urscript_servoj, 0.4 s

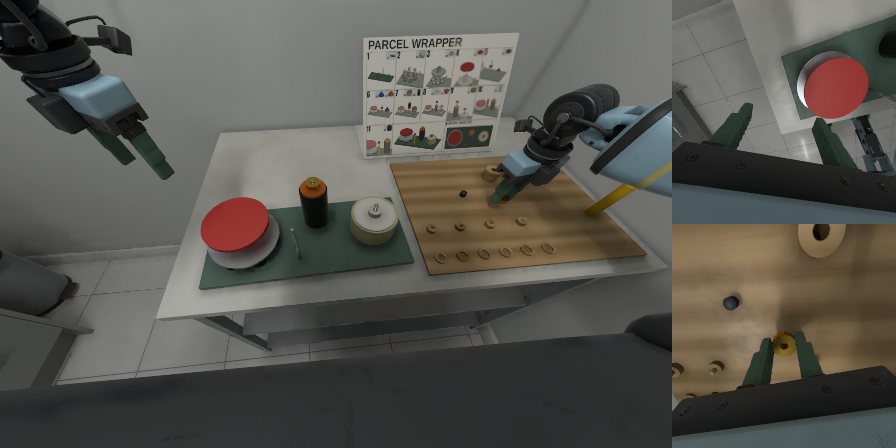R joints 112 63 -84 87 -94 88 -166, 541 -441 50, 1 0 -100, 17 -98 0, 28. L joints 134 50 -84 100 -79 104 -157, 509 274 223, 0 0 -100, -47 -88 0, 76. Torso joints 362. Base. Head -5 54. Camera 202 -6 453, 58 -5 -81, -8 -100 0
servoj([1.9521, 1.1055, -1.4689, 1.5175, -1.6371, 1.5329, -2.9055]) # right
rq_move(190) # right
servoj([2.3306, 0.8707, -1.4714, 1.7380, -1.3718, 1.8193, -2.7337]) # left
rq_move(78) # left
set_torso([0.362])
set_base([0.000, 0.000, 0.0000])
set_head([-0.0804, 0.9495])

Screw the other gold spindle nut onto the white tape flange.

servoj([2.0258, 1.0605, -1.4174, 1.6317, -1.6026, 1.6585, -2.7488]) # right
rq_move(206) # right
servoj([2.3297, 0.8709, -1.4715, 1.7388, -1.3722, 1.8191, -2.7334]) # left
